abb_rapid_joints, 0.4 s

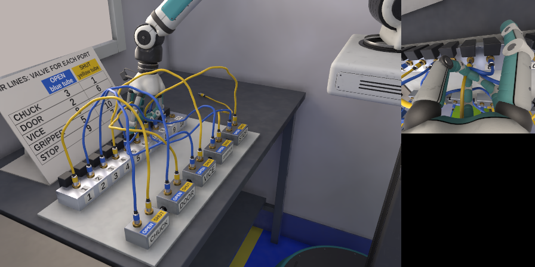R joints -20 58 77 11 41 163, 671 252 958, 4 15 -99, -87 -47 -11, 0, tips 0 -7 133, 89 -29 145, 4 3 131, -6 8 132, -89 -29 146. Torso joints 840. Base. Camera 51 1040 1442, 42 -77 -47, -88 -47 -1
MoveAbsJ [-19.6,57.6,76.8,10.9,40.8,163.0], vmax, fine, tool0;
g_MoveTo 0.0;
Set_thumb [0.0,-6.7,132.9];
Set_index [88.8,-29.1,145.0];
Set_middle [3.8,3.3,131.0];
Set_ring [-6.1,8.3,132.3];
Set_little [-88.6,-28.7,145.5];
Set_torso [840.4];
Set_base [0.0,0.0,0.0];

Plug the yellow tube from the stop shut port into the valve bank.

MoveAbsJ [-19.5,58.4,76.4,11.0,40.6,162.7], vmax, fine, tool0;
Set_thumb [0.0,8.4,118.3];
Set_index [88.8,-29.2,145.0];
Set_middle [-4.3,-5.5,120.3];
Set_ring [4.0,-6.1,119.5];
Set_base [0.0,-0.1,0.0];
